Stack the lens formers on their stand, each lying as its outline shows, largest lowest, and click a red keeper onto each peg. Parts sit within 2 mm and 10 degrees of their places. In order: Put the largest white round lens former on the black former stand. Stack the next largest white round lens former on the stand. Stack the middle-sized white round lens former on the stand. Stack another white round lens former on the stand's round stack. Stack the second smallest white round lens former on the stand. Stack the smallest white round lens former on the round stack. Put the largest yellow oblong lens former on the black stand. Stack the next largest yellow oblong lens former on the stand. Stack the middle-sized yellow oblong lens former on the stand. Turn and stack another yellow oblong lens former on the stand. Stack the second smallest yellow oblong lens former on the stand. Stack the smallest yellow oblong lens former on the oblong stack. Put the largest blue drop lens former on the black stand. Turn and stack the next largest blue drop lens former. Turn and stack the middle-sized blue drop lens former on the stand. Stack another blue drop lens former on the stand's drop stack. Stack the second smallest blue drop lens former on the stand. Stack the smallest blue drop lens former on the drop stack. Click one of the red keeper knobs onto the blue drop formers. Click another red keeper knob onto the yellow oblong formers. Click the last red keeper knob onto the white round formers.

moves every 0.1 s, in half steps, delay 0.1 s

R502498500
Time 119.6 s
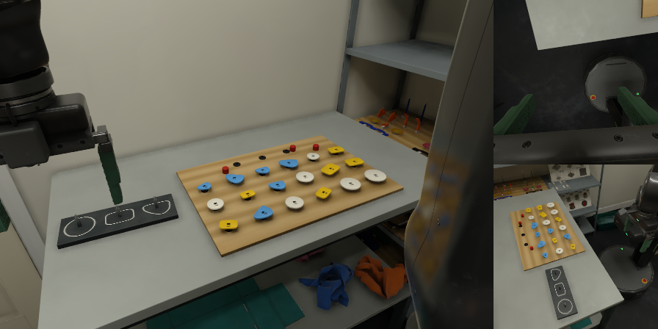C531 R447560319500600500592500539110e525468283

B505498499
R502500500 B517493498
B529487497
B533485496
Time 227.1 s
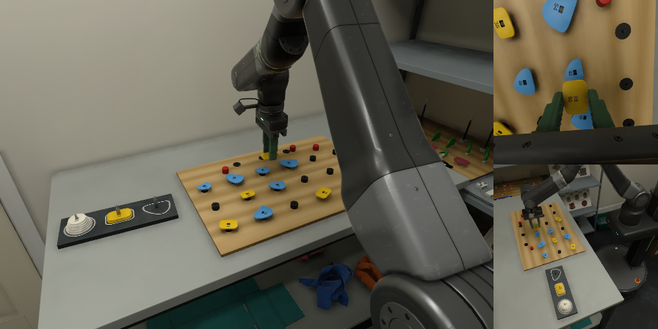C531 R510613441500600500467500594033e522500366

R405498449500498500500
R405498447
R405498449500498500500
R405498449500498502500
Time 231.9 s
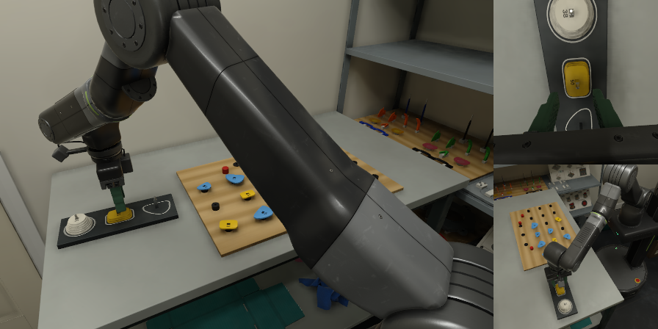C531 R425616396500600501461499592045e479509340

R603488514500490500500
R607500516500488500500
R607500516500488500500
R607500514500486498500
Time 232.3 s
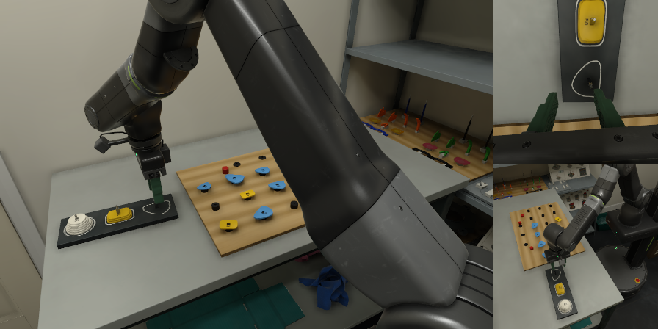C531 R450614400499600500453499588048e494496342

R607498514500486498500
R607498516500486500500
R609500516500484500500
R609500514500484498500
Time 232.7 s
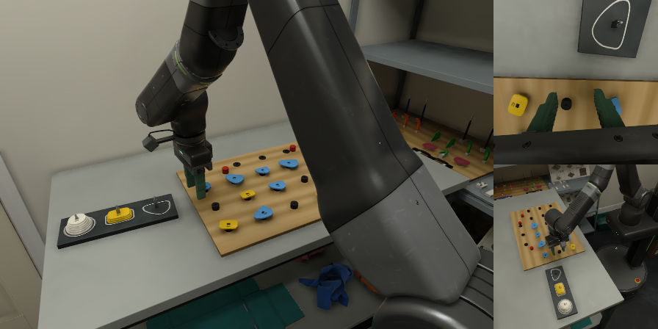C531 R471614403499600500444499583048e502492344

R607500516500484498500
R605500516500486500500
R605500516500486500500
R607500514500484498500
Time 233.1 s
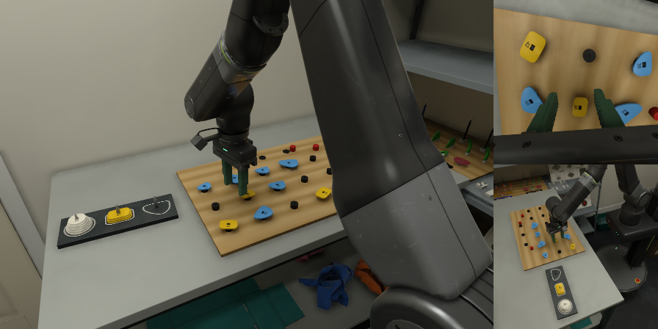C531 R498614407499600500434500575048e517487347

R607500514500486498500
R607500514500488500500
R605500516502486500500
R605502516502488498500
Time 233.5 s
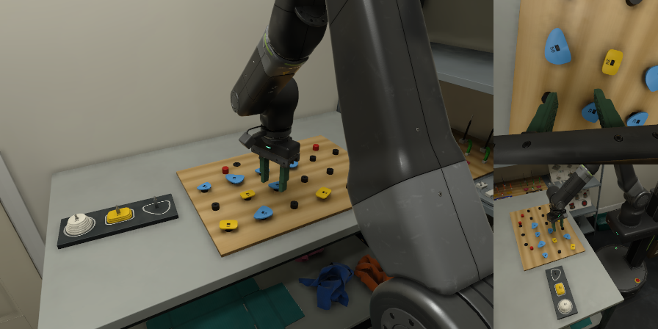C531 R519615410499600500427500568048e525486350

R605504514500490498500
R599508514500492500500
R590512511500494500500
R566512508500496498500
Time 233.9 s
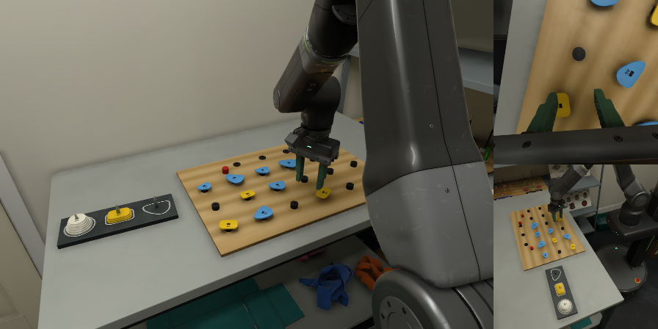C531 R543617413499600500422499562048e539486355

R542510506
R520504503
hold
R500498498
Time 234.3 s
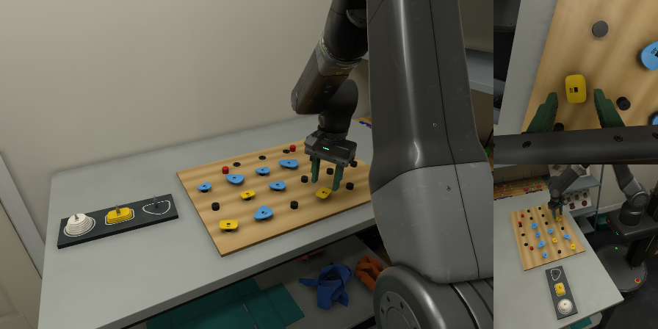C531 R549618414500600500421500562048e541487357

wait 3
R498500498
R496500496
hold
R500498498
hold
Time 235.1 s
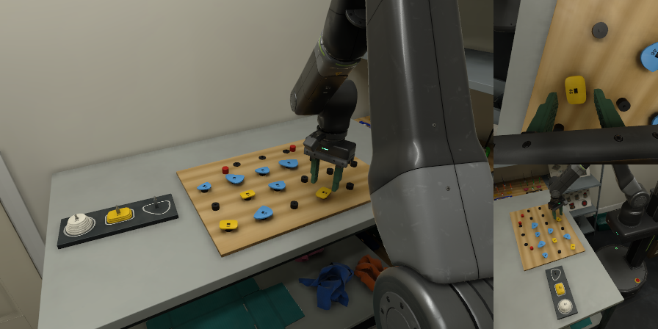C531 R549618414500600500421500562048e541487357

hold
R500510498
R500522498
R500524500
R500518500
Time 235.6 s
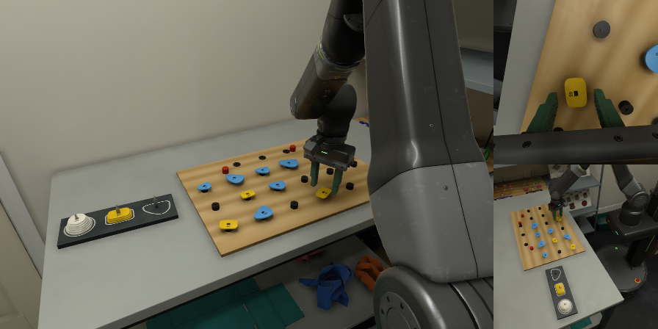C531 R549622414500600500421500562048e541489359

R500512498
R500510496
R500504498
hold
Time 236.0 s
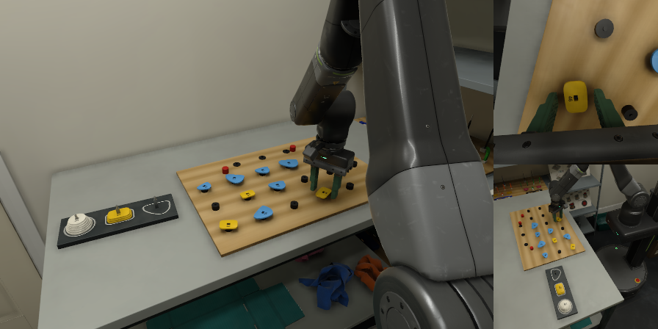C531 R549625414500600500421500562048e541490361

R500498498500498500478
hold
hold
hold
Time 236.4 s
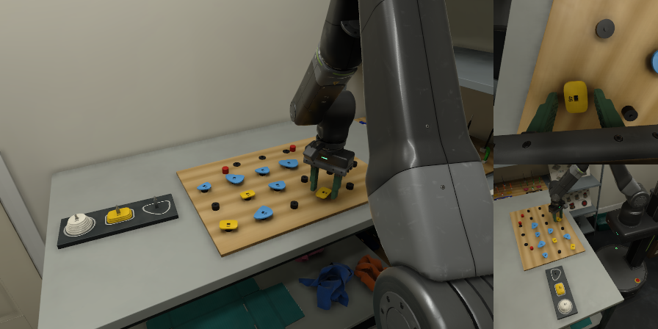C531 R549625414500600500421500561047e541490361

hold
hold
R500496498
R500488498500500500495
R500478498
